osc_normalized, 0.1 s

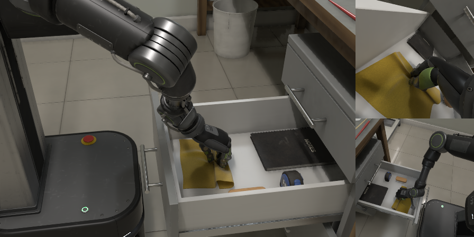R 419 -85 16, 0 0 -100, 100 -2 0, 7, tips 17 40 113, 25 64 113, 6 62 113, -11 64 111, -27 63 99. Camera 209 -893 752, 11 80 -59, 99 -14 -1

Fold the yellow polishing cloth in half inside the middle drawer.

[0.000, 0.001, -0.004, 0.000, -0.004, 0.000, 0.44, -0.001, 0.006, -0.003, -0.002, -0.013, -0.004, 0.006, -0.015, 0.002, 0.000, -0.016, 0.000, -0.006, -0.012, 0.000]
